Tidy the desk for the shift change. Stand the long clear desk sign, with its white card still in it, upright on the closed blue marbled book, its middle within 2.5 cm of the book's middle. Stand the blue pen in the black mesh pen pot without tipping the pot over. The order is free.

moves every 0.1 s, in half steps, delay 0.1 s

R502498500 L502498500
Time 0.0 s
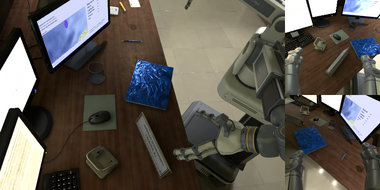C553 R561647528432554450431479570126t500425646i512574647m488574647e620618541 L545634318435565540549496587126t500575645i512426647m488426647e595601315

L500500502
L500502502500502500500
L498514506498506500500
L496532512494510500500t500499500i500501500m500501500
L493554520492516498500t500495500i500505500m500505500
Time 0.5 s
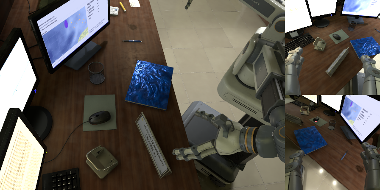C553 R561647528432554450431479570126t500425646i512574647m488574647e620618541 L544635318436565541551496586126t500575645i512426647m488426647e595602315

L491574528490524496500t500494500i500506500m500506500
L489586530488528496500t500488500i500512500m500512500
L487592532486530498500t500496501i500503501m500503501
L487594534486530498500t500489503i500508502m500508502
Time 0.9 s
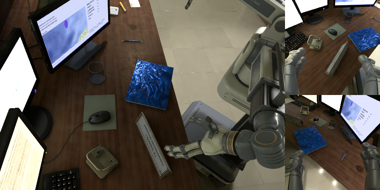C553 R561647528432554450431479570126t500425646i512574647m488574647e620618541 L543650323444569545563501577117t500568646i512434647m488434647e590612317

L487594534486530496500t500498499i500505499m500505499
L485594534486530496500t500493499i500509499m500509499
L485594534486530496500t500495498i500508499m500508499
L487592534488528496500t500493499i500510499m500510499
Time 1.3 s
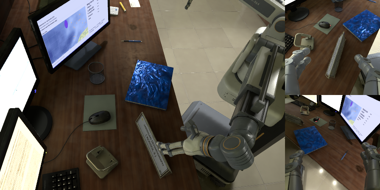C553 R561647528432554450431479570126t500425646i512574647m488574647e620618541 L540671331455575549579507561101t500560646i512442647m488442647e582626321

L489588534488528496500t500493500i500511500m500511500
L489576528488524496500t500493500i500505500m500505500
L491560522490520498500t500493500i500505500m500505500
L496538514494512498500t500499500
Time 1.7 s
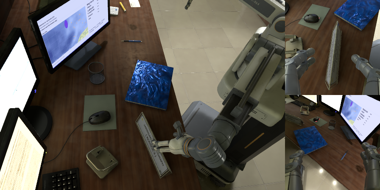C553 R561647528432554450431479570126t500425646i512574647m488574647e620618541 L537689338467580550589510544081t500552646i512453647m488453647e574639326

L498518508496506500500t500495501i500509500m500509500
L500506504498502500500t500499500i500501500m500501500
Lt500496499
Lt500492499i500504500m500504500
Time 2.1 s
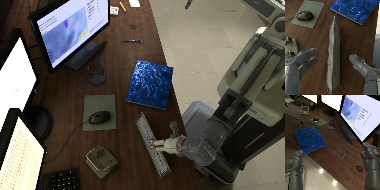C553 R561647528432554450431479570126t500425646i512574647m488574647e620618541 L537695340470581550592511538072t500548646i512458647m488458647e572643328

Lt500498500i500499500m500499500
hold
Lt500503500i500497500m500497500
L502496500
L502494500
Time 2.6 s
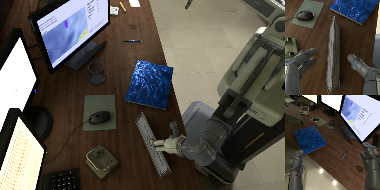C553 R561647528432554450431479570126t500425646i512574647m488574647e620618541 L537695340470581550592511538069t500544646i512457647m488457647e572643328

hold
hold
hold
L502504502
L500516506t500497500i500502500m500502500
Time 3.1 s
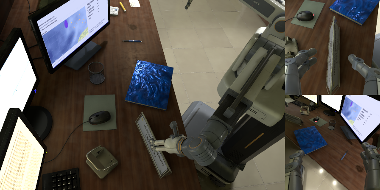C553 R561647528432554450431479570126t500425646i512574647m488574647e620618541 L537695340470581550592511538071t500545645i512457647m488457647e572642328

L494540514t500495500i500504500m500504500
L489562520t500497500i500503500m500503500
L487574524t500495500i500505500m500505500
L487576524t500496500i500503500m500503500
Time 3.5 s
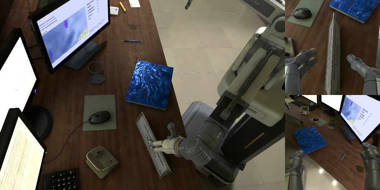C553 R561647528432554450431479570126t500425646i512574647m488574647e620618541 L536703342470581550592510538065t500542646i512459647m488459647e571649330

L489566522t500487498i500510499m500510499
L491550518t500495500i500505500m500505500
L494528512t500495500i500505500m500505500
L496514506i500501500m500501500
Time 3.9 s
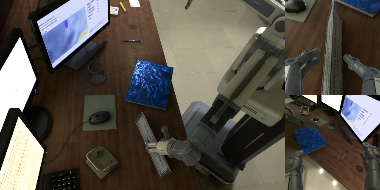C553 R561647528432554450431479570126t500425646i512574647m488574647e620618541 L533717347470581550592510538049t500532645i512466646m488466646e569660333

Lt500488498i500509499m500509499
Lt500499500i500503500m500503500
Lt500495499i500505499m500505499
Lt500499501i500502500m500502500
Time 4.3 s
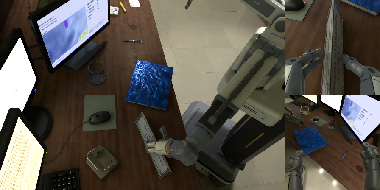C553 R561647528432554450431479570126t500425646i512574647m488574647e620618541 L532719348470581550592510538039t500527644i512471646m488471646e568662334

Lt500497501i500504501m500504501
Lt500497501
Lt500496500i500504500m500504500
Lt500495500i500505500m500505500
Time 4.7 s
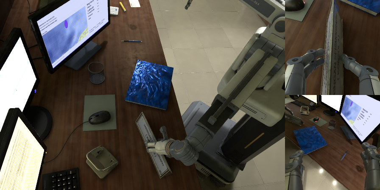C553 R561647528432554450431479570126t500425646i512574647m488574647e620618541 L532719348470581550592510538033t500525645i512475647m488475647e568662334

Lt500495500i500505500m500505500
Lt500501500i500505500m500501500
Li500505500
Lt500491497i500506498m500508498
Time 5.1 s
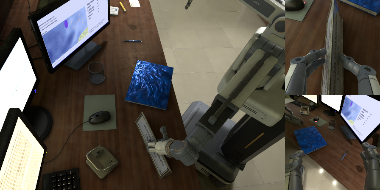C553 R561647528432554450431479570126t500425646i512574647m488574647e620618541 L532719348470581550592511538028t500522646i512479647m488476647e568662334

Lt500480492i500512495m500515495
Lt500471487i500519492m500522492
hold
Lt500474488
L502496500
L502492500
L502480500
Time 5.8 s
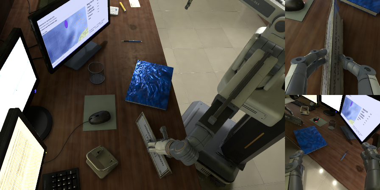C553 R561647528432554450431479570126t500425646i512574647m488574647e620618541 L533719348470582550592510538024t500520645i512481646m488478647e568662334

R502498502 L500466502
L500452508500502500500
L501446518500504500500
L501452540500508500500
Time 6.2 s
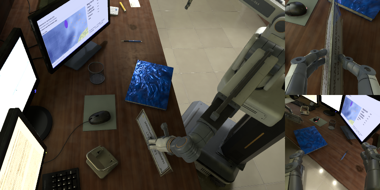C553 R561647528432554450431479570126t500425646i512574647m488574647e620618541 L532712349471582550592510537024t500520645i512481646m488478647e568657335

L500462562500512500500
L498478584500518500500
L497490598500522500500
L497496606502522500500
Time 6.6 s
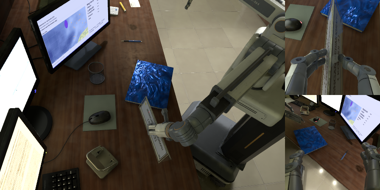C553 R561647528432554450431479570126t500425646i512574647m488574647e620618541 L532706360475582552595510529024t500520645i512481646m488478647e567650344

L497498608502522500500
L497498610502522502500
L497498610500524502500
L497498610500524500500
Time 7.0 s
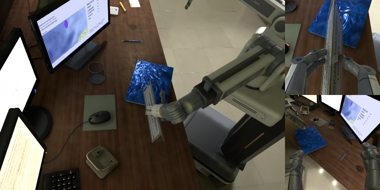C553 R561647528432554450431479570126t500425646i512574647m488574647e620618541 L532706386485582556599511512023t500520645i512481646m488478647e564650361

L495498610502522500500
L495498610502522500500
L497498610502522500500
L497498610500522500500
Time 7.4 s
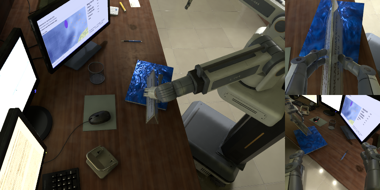C553 R561647528432554450431479570126t500425646i512574647m488574647e620618541 L532706406493582557599510497023t500520645i512481646m488478647e560650378

L497498608500522502500
L497496604502522502500
L497496596502520500500
L498498576502516500500
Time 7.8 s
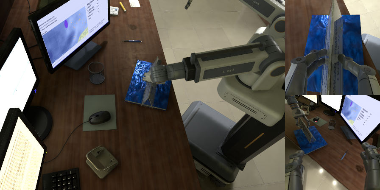C553 R561647528432554450431479570126t500425646i512574647m488574647e620618541 L532706428502582557598510481023t500520645i512481646m488478647e555651396

L500498554502512500500
L499496532
L500496514
L500496504500502502500
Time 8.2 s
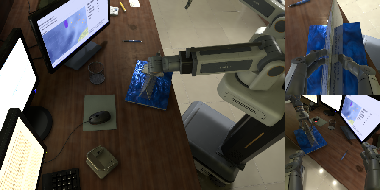C553 R561647528432554450431479570126t500425646i512574647m488574647e620618541 L532706441508582557596510473023t500520645i512481646m488478647e552651405

hold
L502498498500500500500
L502498498
hold
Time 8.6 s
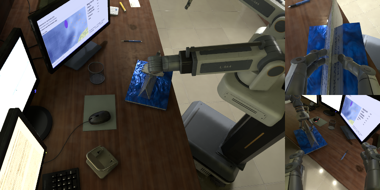C553 R561647528432554450431479570126t500425646i512574647m488574647e620618541 L532707442508582557595510472023t500520645i512481646m488478647e552651406

L502502500
L506510498
L508524496
L510534494
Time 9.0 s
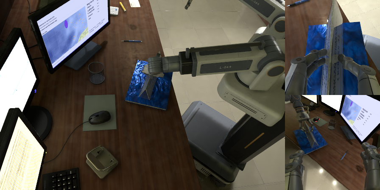C553 R561647528432554450431479570126t500425646i512574647m488574647e620618541 L532708441508582557595510472023t500520645i512481646m488478647e552652406

L508532496
L506522498
L502512500
hold
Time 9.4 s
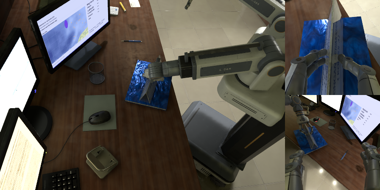C553 R561647528432554450431479570126t500425646i512574647m488574647e620618541 L533715441508581557595510472023t500520645i512481646m488478647e553657405

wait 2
L502500500t500483493i500513495m500518494
Lt500496502i500499502m500502502
Lt500524507i500475506m500475505
Lt500544504i500455503m500461503
Lt500546500i500453498m500460500
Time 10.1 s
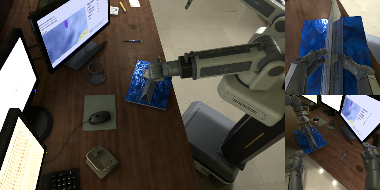C553 R561647528432554450431479570126t500425646i512574647m488574647e620618541 L533715441508582557595510472032t500524648i512475649m488473649e553657405

L500498500t500532495m500470495
Lt500517495i500484495m500482495
Lt500509497
Lt500506498i500496499
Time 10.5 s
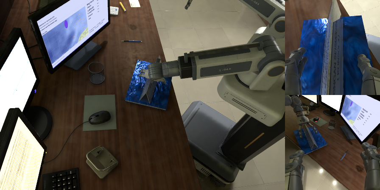C553 R561647528432554450431479570126t500425646i512574647m488574647e620618541 L533715441508582557595510472123t500570647i512430648m488431648e553658405

R502498500 L502496498
R502498502 L500494496
R508498512500504500500 L500484492t500499500
R517498528500508500500 L500468486
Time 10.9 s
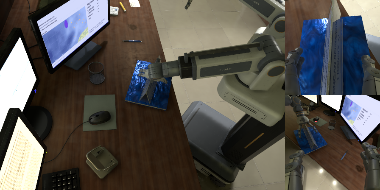C553 R561647528432554450431479570126t500425646i512574647m488574647e620618541 L533715441508582557595510472126t500576645i512426647m488426647e553658405

R527498545500510500500 L500450484
R536498561500514500500 L498434486498502502500
R542498571500516500500 L494434500496508504500t500495500i500505500m500505500
R544498573500518500500 L491444524494516508500
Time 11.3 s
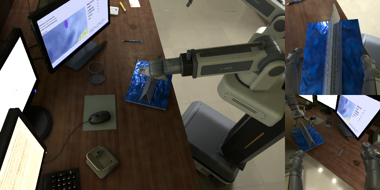C553 R566648537429554455437479575126t500425646i512574647m488574647e625618545 L532706438508582557595511472126t500575646i512426647m488426647e553650403

R538498567500516500500 L485458552490522510500t500491500i500508500m500508500
R530498553500514500500 L484468574486526512500t500494502i500505502m500505502
R521498535500510500500 L482476587486530514500t500499500i500502500m500502500
R513498518 L481480591486532516500t500494499i500508499m500509499
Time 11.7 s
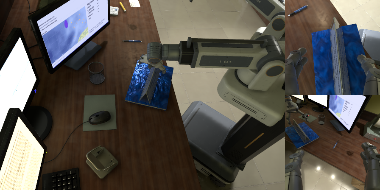C553 R574647551424553463446479581126t500425646i512574647m488574647e634618552 L530697447509586550589515457115t500566646i512434647m488434647e549641413

R506498506 L481486593484532516500t500492499i500509499m500509499
R502496502 L483494593484530516500t500491499i500509499m500510499
L483504593486530516500t500493500i500511500m500511500
L483514591487530518500t500494500i500511500m500512500
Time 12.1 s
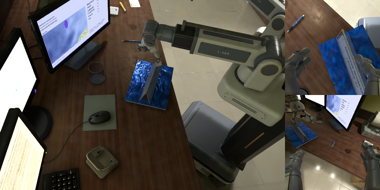C553 R575648553423554464447480583126t500425646i512574647m488574647e635618554 L526695466509592537575518436098t500559646i512443647m488443647e544637434

L483520593486532516500t500494500i500512499m500512497
L483522593484530516500t500493500i500511493m500511492
L483522591484530516500t500492499i500512488m500513485
L483522591487530518500t500492497i500511486m500505493
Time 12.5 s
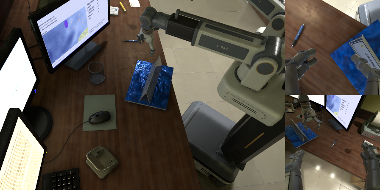C553 R575647553423554464447480582126t500425646i512574647m488574647e635618554 L523699485505596526556518420076t500551646i512457645m488459644e541638457

R502498498 L483522591486532516500t500491494i500511490m500508492
L483524593484532516500t500491490i500504495m500504496
L485524590484530516500t500487486i500503498
L485524590486530516500t500489489i500503499m500503498
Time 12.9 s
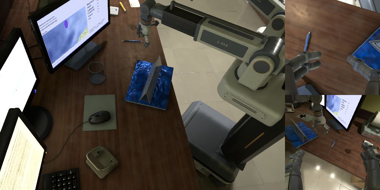C553 R575647553423554464447480582126t500425646i512574647m488574647e635618554 L519704504498599515535514407053t500540640i512470631m488469632e539641479

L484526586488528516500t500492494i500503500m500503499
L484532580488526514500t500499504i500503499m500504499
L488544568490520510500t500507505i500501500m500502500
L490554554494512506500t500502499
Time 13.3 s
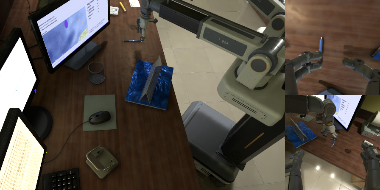C553 R575647553423554464447480582126t500425646i512574647m488574647e635618554 L516711522489599506514508401039t500529630i512473630m488473630e539647500

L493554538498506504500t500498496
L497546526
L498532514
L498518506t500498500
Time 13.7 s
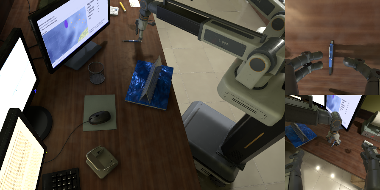C553 R575647553423554464447480582126t500425646i512574647m488574647e635618554 L514722532487599504507505400040t500530630i512473630m488473630e538657510

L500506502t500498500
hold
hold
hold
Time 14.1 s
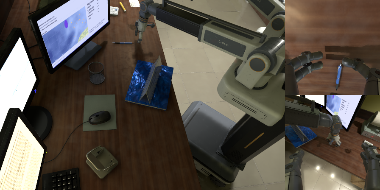C553 R575647553423554464447480582126t500425646i512574647m488574647e635618554 L514725533487599504507505400038t500528630i512473630m488473630e538659511

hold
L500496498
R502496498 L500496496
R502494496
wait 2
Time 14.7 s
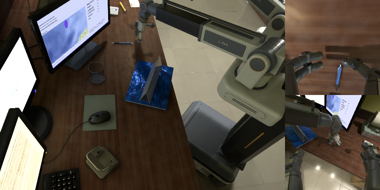C553 R575647553423554464447480582126t500425646i512574647m488574647e635618554 L514725532487599504507505400037t500528629i512473630m488473630e538659511

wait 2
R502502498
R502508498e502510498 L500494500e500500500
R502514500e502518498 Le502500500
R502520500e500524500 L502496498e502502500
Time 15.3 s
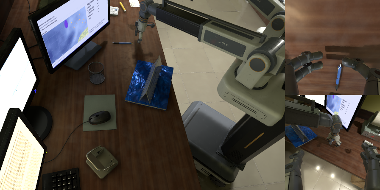C553 R575648553423554464447480582126t500425646i512574647m488574647e635619553 L514725533486599504507505400037t500528629i512473630m488473630e538659511

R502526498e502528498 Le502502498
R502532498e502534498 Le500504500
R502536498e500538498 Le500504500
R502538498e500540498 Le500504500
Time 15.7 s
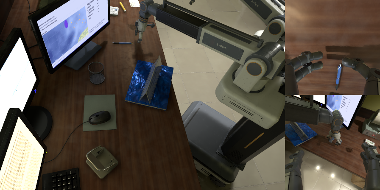C553 R575653553423554464447480582126t500425646i512574647m488574647e635625554 L514725533486599504507505400037t500528629i512473630m488473630e538660511

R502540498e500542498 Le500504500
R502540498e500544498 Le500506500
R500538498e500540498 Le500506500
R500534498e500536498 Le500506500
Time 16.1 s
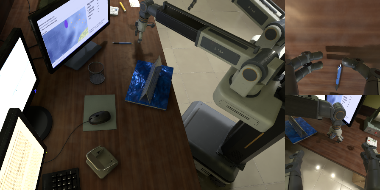C553 R575663553423554464447480582126t500425646i512574647m488574647e636634554 L514725533486599504507505400037t500528629i512473630m488473630e538661510

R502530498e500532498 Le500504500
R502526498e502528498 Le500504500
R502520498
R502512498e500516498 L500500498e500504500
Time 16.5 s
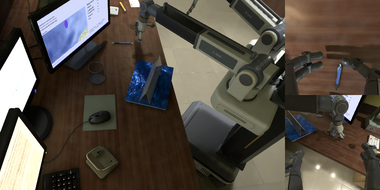C553 R575670553423554464447480582126t500425646i512574647m488574647e635641553 L514724533486599504507505400037t500528629i512473630m488473630e538662510

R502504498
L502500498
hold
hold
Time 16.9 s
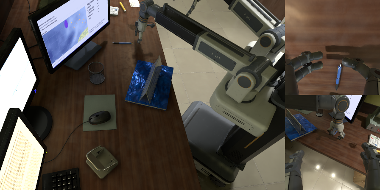C553 R575672553423554464447480582126t500425646i512574647m488574647e635643553 L513725532487599504507505400037t500528629i512473630m488473630e538663510

hold
L496498496
L488498492t500497500i500503500m500503500
L470500483500500502500t500497499i500502499m500502499
